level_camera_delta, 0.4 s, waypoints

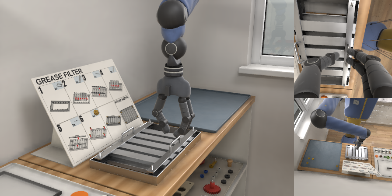R 80 395 1010, 0 100 1, 88 0 -47, 20, tips 0 -22 177, 15 20 179, -15 20 179. Base. Camera 488, 0 28 96, 100 1 0

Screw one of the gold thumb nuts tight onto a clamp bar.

R500500500500500500633t500432500i500568500m500568500 B500500500
